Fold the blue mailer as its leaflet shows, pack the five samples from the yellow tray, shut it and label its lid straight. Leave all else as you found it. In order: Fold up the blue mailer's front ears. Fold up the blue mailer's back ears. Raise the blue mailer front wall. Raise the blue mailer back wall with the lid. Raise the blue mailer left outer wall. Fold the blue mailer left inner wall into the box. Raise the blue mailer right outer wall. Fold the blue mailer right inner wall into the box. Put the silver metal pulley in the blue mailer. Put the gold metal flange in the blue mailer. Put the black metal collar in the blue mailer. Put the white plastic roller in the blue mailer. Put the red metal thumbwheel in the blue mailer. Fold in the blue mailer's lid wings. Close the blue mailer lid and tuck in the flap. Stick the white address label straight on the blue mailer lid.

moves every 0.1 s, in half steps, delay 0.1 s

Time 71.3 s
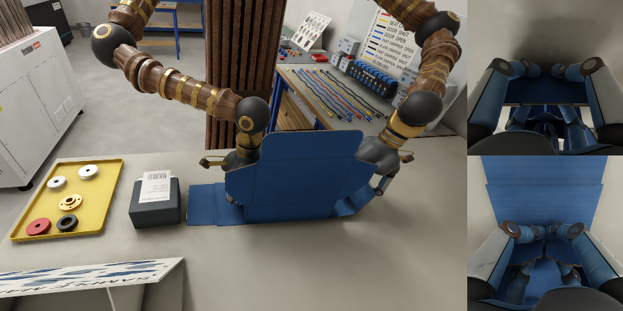C540 R517632357500600500563500578004t500488675i510499675m500512676r490501675e426543407 L596622366475597497576518437033t500528677i527502676m500476676r476500676e667529454

L439442497500500500500t500506502m500491503r490500503
L431450498t500509501i510497502m500490502r490500502e483480460
L431458498501500502500t500505501m500496501r496500501
L452466499501502508500t500509500i509497500m500493500r494500500
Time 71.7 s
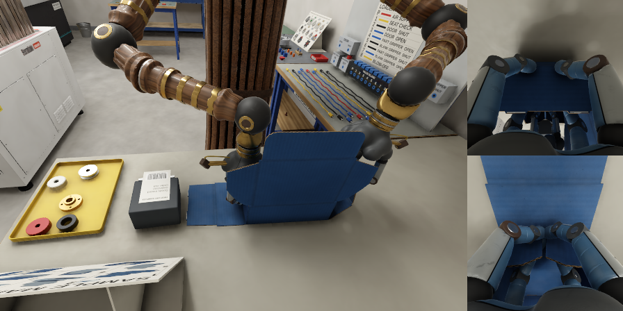C540 R517632357500600500563500578004t500488676i510499675m499512676r490501675e426543407 L583611365476597497576517437053t500537679i537502679m500465679r464500679e665524448

L485470501499502515500t500504500i505497500m500497500r497500500
L536472505498500522500t500507499i507497499m500494500r494500500
L578474509498500529500t500501500i504497499m500496500r496500500
L599480507498500533500t500502500i506498499m500494500r494500500e538526590
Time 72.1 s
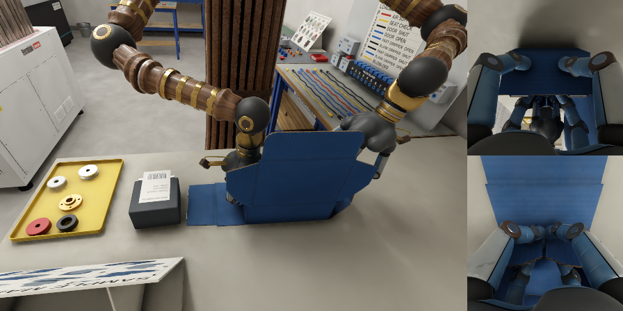C540 R517632357501600500563500578004t500488675i510499675m499512676r490501675e426543407 L584604366465593496573525437066t500545679i546499679m500459679r459500679e667524451

L602488504496500536500t500501500i501501500r495500500e527530584
L598502504498498533500m500496500
L589514505499500530500i498502500
L569520506498500524500r499500500
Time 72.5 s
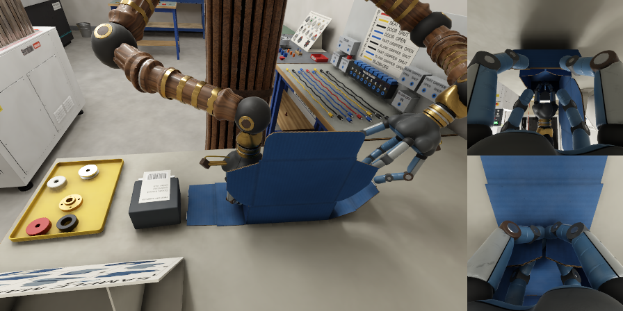C540 R517632357500600499563500578004t500488676i510499675m499512676r490501675e426543407 L606602367442581494565541436073t500546679i548499679m500454679r454500679e674531470

L545522506498500518500
L520514503499500509500
hold
hold
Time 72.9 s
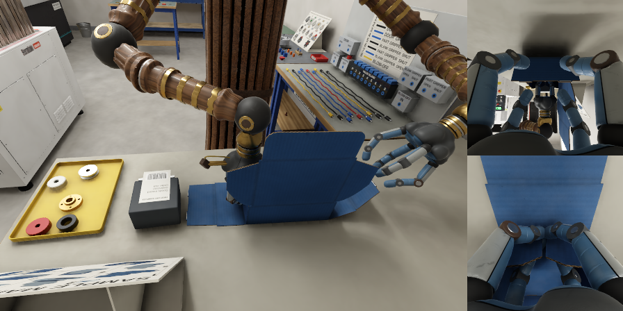C540 R517632357500600500563500578004t500488676i510499675m499512676r490501675e426543407 L614606368433574493559548435074t500546679i547500679m500453679r454500679e672538476

hold
hold
hold
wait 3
L511514502e499500496
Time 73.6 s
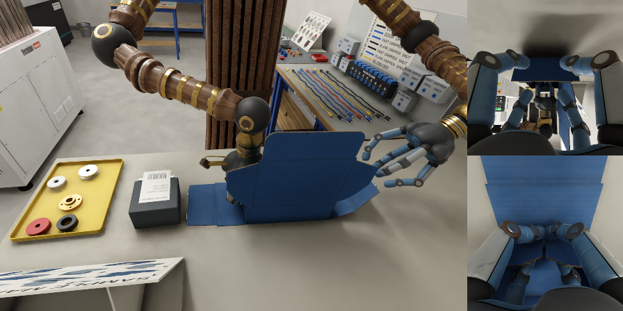C540 R517632357500600500563500578004t500488676i510499675m499512676r490501675e426543407 L614606368433574493560547435074t500546679i547500679m500453679r454500679e672538476

L525534503501500502500e494508496
L516556503e485522493
L496568500499500503500e477530490
L473562497
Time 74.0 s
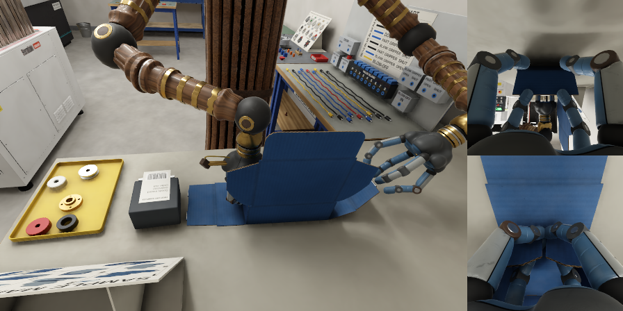C540 R517632357500600499563500578004t500488676i510499675m499512676r490501675e426543407 L618615368432573493559548435074t500546679i547500679m500453679r454500679e670540475

L457544495
L443512496
L437482496e496498491
L434466495
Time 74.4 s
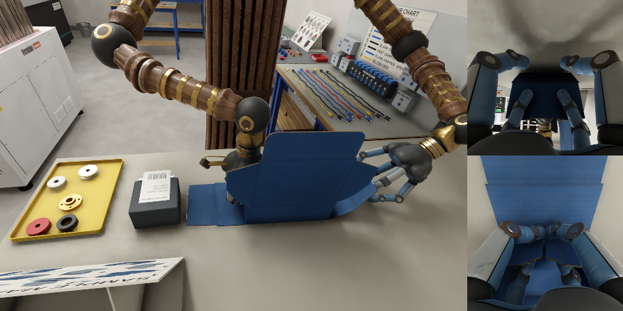C540 R517632357500600500563500578004t500488676i510499675m499512676r490501675e426543407 L608621367432573493559548435074t500546679i547500679m500453679r454500679e666546473

L435466492
L433478491
R497524503 L427488489501500502500r499500500e485502471
L427492487503500503500e483502466
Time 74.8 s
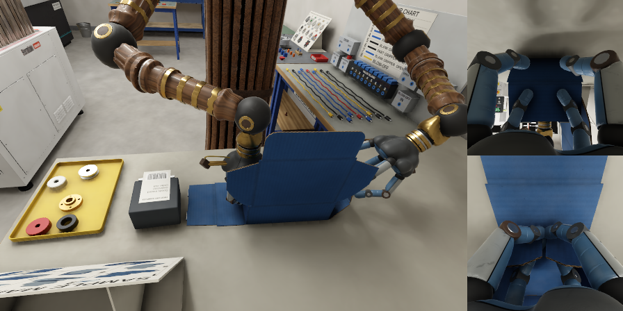C540 R517632357500600500563500578004t500488676i510499675m499512676r490501675e426543407 L594616365432573493559548435073t500546679i547500679m500454679r454500679e665545471

L429492488503500501500t500498500i497500500m500502500r502500500e482502464
L432488489502500493500t500497499i496500499m500504499r503500499
L439486491503500484500t500492498i490500497m499510497r509500498
L451508499503502469500t500486495i480500493m499519494r516499495
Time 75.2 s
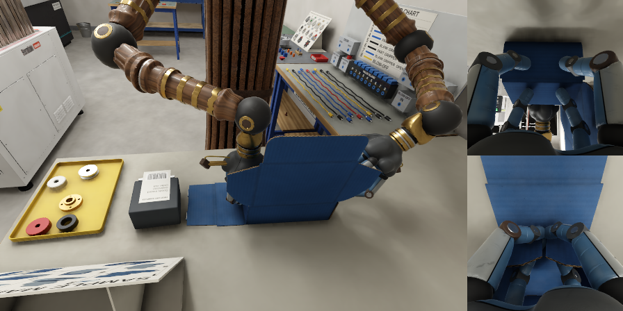C540 R517632357500600500563500578004t500488676i510499675m499512676r490501675e426543407 L580613362434575494560548436068t500544678i545500678m501457678r460501676e663544464

L466530506502500454500t500486495i480500493m499520493r516499495
L476542509504500447500t500484493i477500490m500523490r522499491e487440421
L482546505505500445500t500493498i488498496m500512496r513500496
L486546497506500448500t500501501i498496501m502501501r502501500
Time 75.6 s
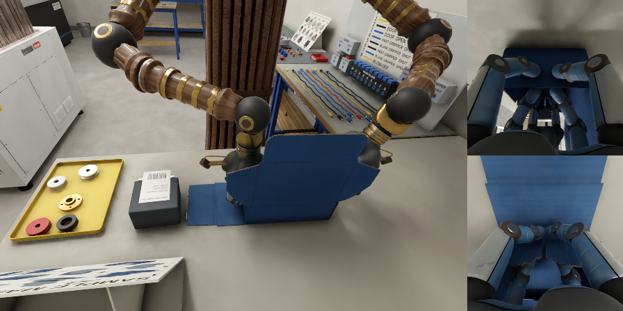C540 R517631357500600499563500578004t500488676i510499675m499512676r490501675e426543407 L575619364462592497573527437031t500527672i526504671m498477671r476499671e662534451

L486538492508502454500t500505503i503496503m502494503r495502503
L492528490509502462500t500504502i502496502m502495502r496502502
L498518488508500471500t500497500i495497499m502504500r504502500
L502510489506500483500t500494499i492498498m501508498r507502498
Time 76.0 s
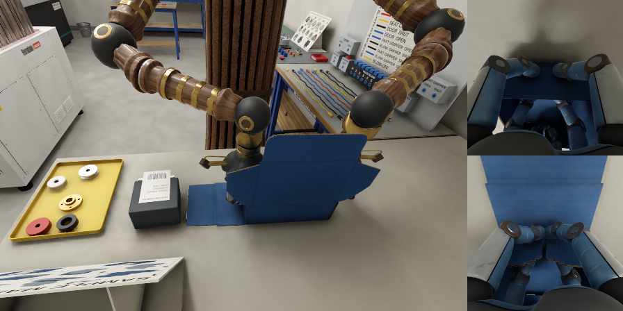C540 R517632357500600500563500578004t500488676i510499675m499512676r490501675e426543407 L574625362492600503578508437039t500531674i528502674m499473673r474497673e651526433

L505506490505500490500t500494499i490498497m501509497r508503498
L505506492504502494500t500495498i489499495m501510495r508504497
L506506493t500495498i489499495m502510495r509504496
L507504495503500497500t500495498m502511494r509505495
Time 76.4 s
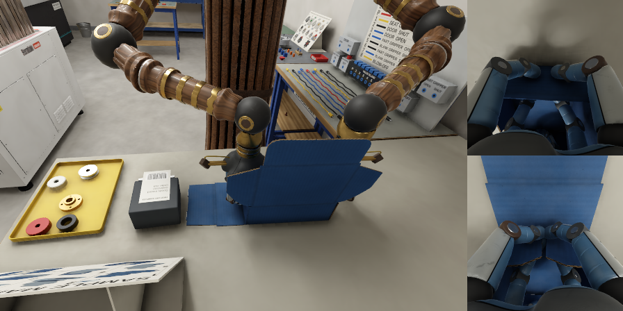C540 R517631357500600499563500578004t500488676i510499675m499512676r490501675e426543407 L575626361498600506578505437031t500527674i525502674m498476673r477496673e646524427

L507504497i489499495r510505495
L508508499t500495498i489499494m503512494r511505494
L509510501t500495498i489498494m503512494r512505494
L510512503t500494497i489497494r512504494
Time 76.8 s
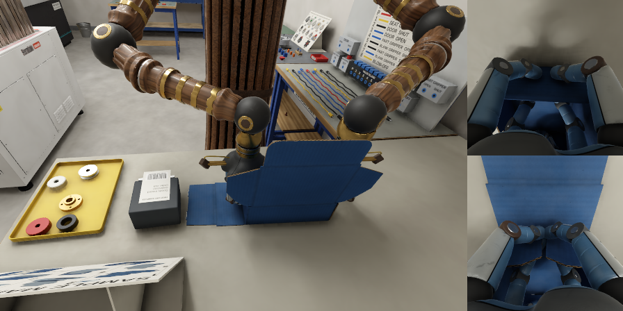C540 R516631357501600500563500578004t500488676i510499675m499512676r490501675e426543407 L575626361499600506578505437029t500525673i523503673m497477673r477496673e646524427

L510514503t500493496i488497493m503513493r513504493
L508516503m503513493r513504493
L508518503t500493497i488498494m503513493r514504493
L508520503t500493497i488497494m503513492r514504492
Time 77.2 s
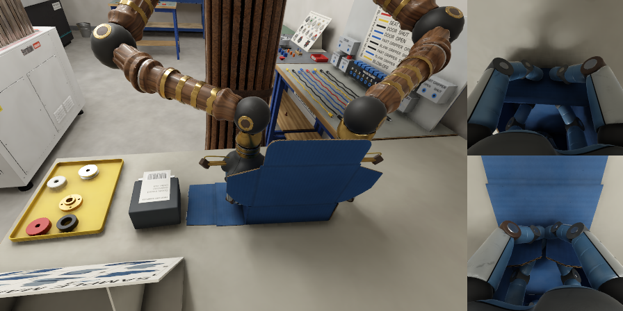C540 R516631357501600500563500578004t500488676i510499675m499512676r490501675e426543407 L575627361499600506578505437024t500523672i521503670m497479671r479496672e646524427

L506520504m503513493
L506518504i490497495
hold
Lm504511494
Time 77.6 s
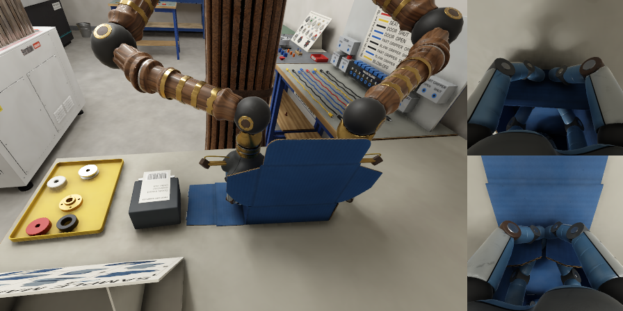C540 R517631357501600499563500578004t500488676i510499675m499512676r490501675e426543407 L576628361499600506578505437020t500521671i518504669m496481670r481496671e646525428

hold
Rt500513492i480501487m501480487r519499487
Rt500504497i493500496m500493496r507500496
R497522503t500499500i501500500m500501500r499500500
R497520503t500499500r499500500
R499516503t500498500i502500500m500502500r499500500
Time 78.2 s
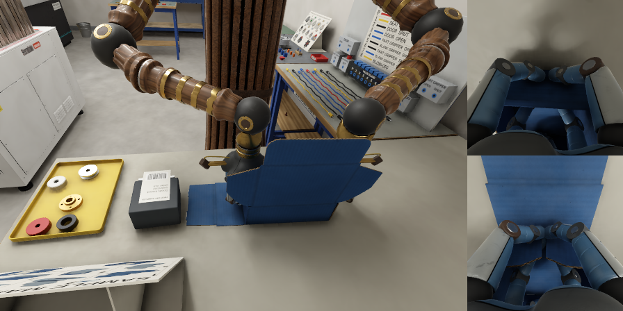C540 R516632357501600500563500578005t500488675i510499675m499512676r489501675e426543407 L576628361499600506578505437020t500521671i517504669m496482670r481496670e646525428

R499512503t500497501i502500501m500502501r498499500 Lr511504494
R499510503t500492502i509500501m501507501r493499501
R499506503t500482504i519501503m501514503r484499503 Lm504509495
R499504503t500477504i526501504m501521504r482499504 Lr510504495
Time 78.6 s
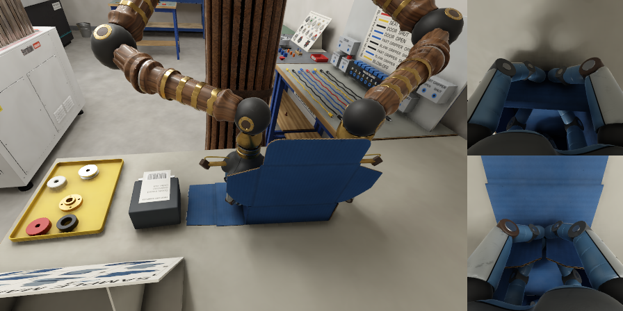C540 R517632357500600500563500578010t500486674i514499675m499515675r485501675e426543407 L576628361499600506578505437018t500520671i517504669m496483670r482496670e646525428

R498500501t500474504i526502504m501522504r481499504
R498494501t500479503i521501503m501519503r484499503
R500470500503500501500t500486502i514501502m501514502r487499502
R501438497t500500501i500500501m500501501r497500501
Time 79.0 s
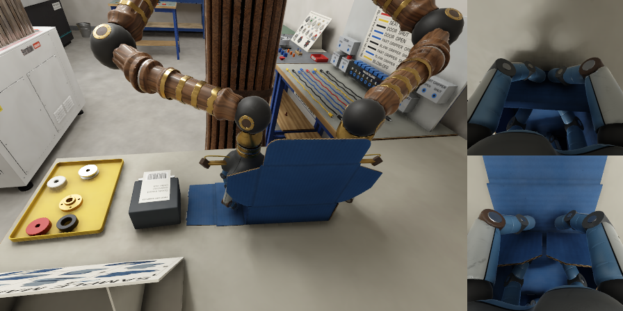C540 R516631357500600500563500578055t500460678i539500678m500535678r467500678e426543407 L576628361499600506578505437018t500520671i517504669m496483669r482496670e646525428

R500422496503500501500t500506500m500496500r503500500
R500422496502500499500t500506500r506500500e497464480
R508426503500504496500t500506500i494499500m500494500r506500500e491472486
R513430512494510489500t500505500i494499500m500494500r506500500e481488501
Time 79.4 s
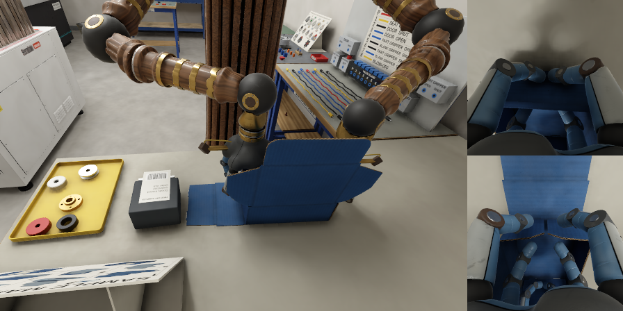C540 R517616356500600501563499578056t500461679i539501679m500536679r465500679e424537404 L576628361499600506578505438018t500520671i517504669m496483669r483496670e646525428

R527440532486520480500t500505500i494500500m500494500r506500500
R541452546478528470500t500506499i493500499m500494499r506500499
R551470556478532465500t500505500i493500500m500494500r506500500
R556484558482534464500t500505500i494500500m500494500r506500500
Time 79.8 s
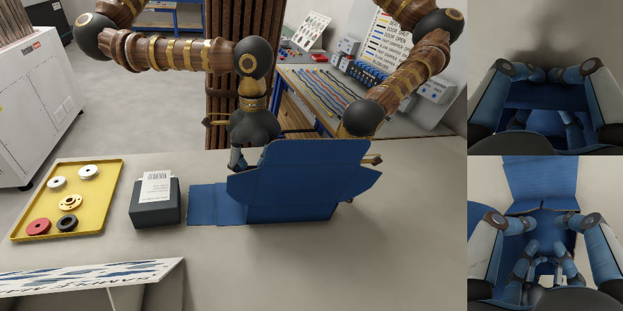C540 R523602362514598490573497569043t500467679i533500679m500530679r472500679e417539409 L576629361499600506578505437017t500520671i516504669m496483669r483496670e646525428

R560494556485534465500t500504500i495500500m500495500r505500500
R563498553487534464500t500505500i494500500m500494500r506500500
R567502547489532466500t500505500i494500500m500494500r506500500 Lm503509496
R569504540492530469500t500505500i494500500m500494500r506500500
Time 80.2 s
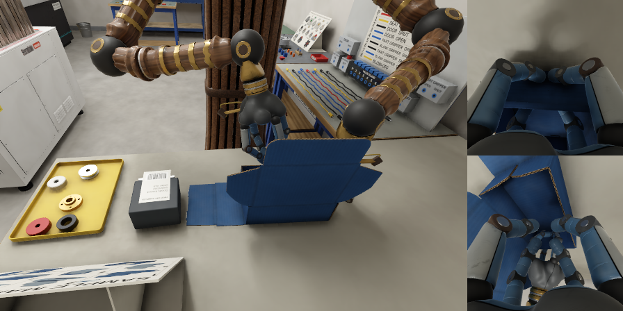C540 R536599373534590472585483549031t500473679i526500679m500524679r478500679e415557424 L576629361499600506578505438017t500520671i516504669m496483669r483496670e646525428

R571508531493530471500t500505500i493500499m500494499r507500499 Lr509503495
R575512523496528472500t500505500i493500499m500494499r507500499 Lm503508495
R579516517496526474500t500505500i494500500m500494500r506500500
R580520513497524475500t500505500i495500500m500495500r505500500
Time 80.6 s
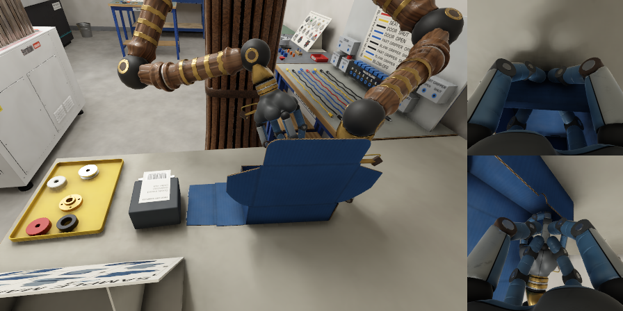C540 R553600379546579460588464530018t500479679i519500679m500517679r485500679e425572439 L576629361499600506578505437017t500520671i516504669m496483670r483496670e646525428

R574524508499520479500t500505500i495500500m500495500r506500500 L503510503
R565524503498514484500t500505500i494500500m500494500r506500500
R549524499497508493500t500505500i494500500m499494500r505500499
R528520496t500506500i493500500m499493499
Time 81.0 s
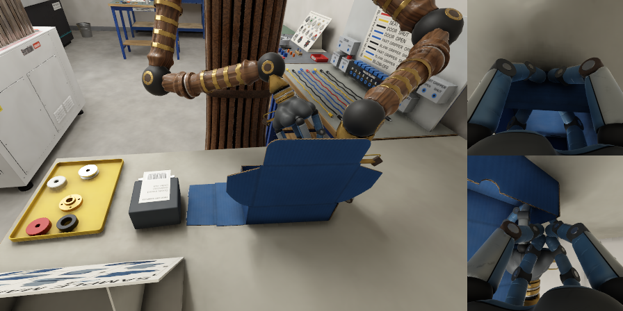C540 R569605381551572452585451517008t500485679i514500680m501513680r490500680e439582449 L576629361499600506578505437017t500520671i516504668m496484669r483496670e646525428

R512512498t500507499i493500499
R501504497499500498500t500508499
Rt500506497i490500495m500489495r509500496
Rt500507496m500489494r510500495
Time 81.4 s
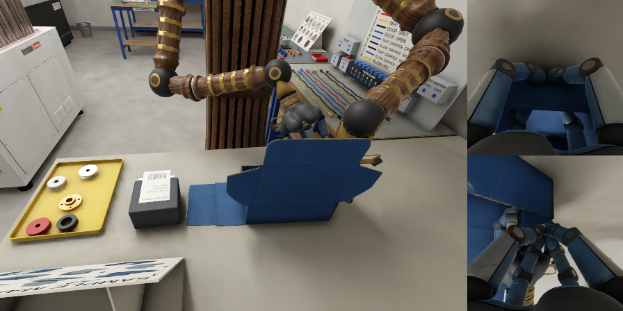C540 R573608380551571451585450516005t500488681i511500682m500512682r489500681e443583449 L576629361499600506578505437017t500520671i516504668m496484669r483496670e646525428

Rt500506496i491500495m500490495r508500496
Rt500507496i490500495m500489494r509500495
Ri491500495m500490495r509499495
R504510499 L503512503
R507520497m501490495r508499495 L503516503i494497497
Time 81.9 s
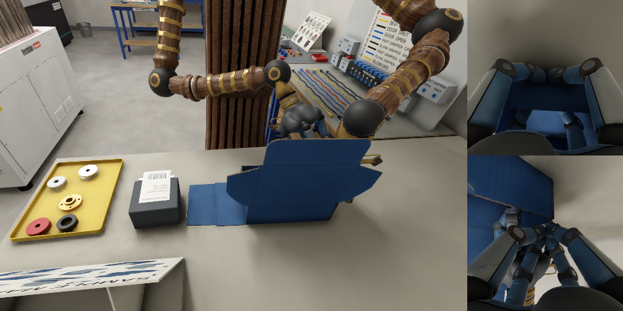C540 R573608380551571451585450516004t500488681i510500681m500511682r490500681e442583449 L576629361499600506578505437017t500520671i516504668m496484669r483496670e646525428

R507526497t500506496 L503522503
R503530501i491499495m501491494 L503528503m502507497e490508497
R501536502t500508495i487498495m501484494r515499495 L501522502t500493498i491496497m502510497r510502496
R500540500
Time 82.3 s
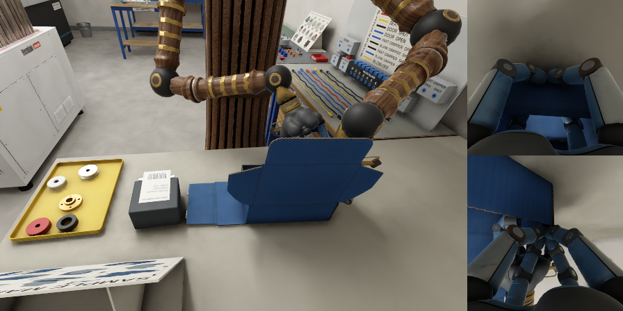C540 R574611379551570451585450516005t500489679i507503679m498514683r490501681e443583450 L576631361499600506578505438013t500518670i514505667m497486667r486498668e645526428

R502544499t500507497m504479493r516498495 Lm503510496
R502550499i493493498 Lr511503494
R502550499m505475490 Li491496496
hold
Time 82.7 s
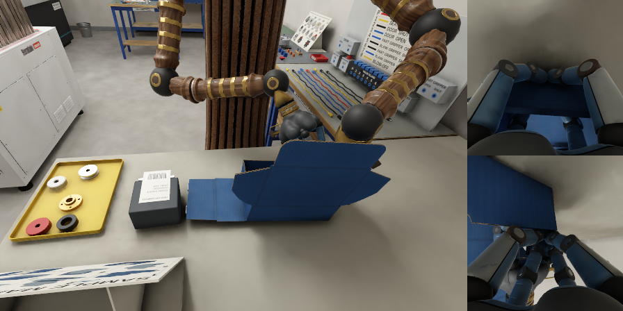C540 R574614380552569450584449517007t500494677i501511678m494521687r489506684e442584452 L577631361499600507578505438012t500518671i514505669m497487669r486497670e645526427

Li491495496
hold
Lm502510494
R503544497
R500546496
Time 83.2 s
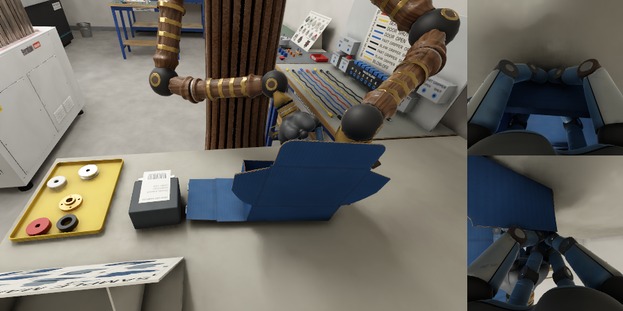C540 R574614380553568449584448518007t500494677i500511678m493521687r488507684e442584453 L576631361499600507578505438012t500518671i513505669m498487669r486497670e644526427

R499546496
R496546495
R494546496 Li492494496
R492548495
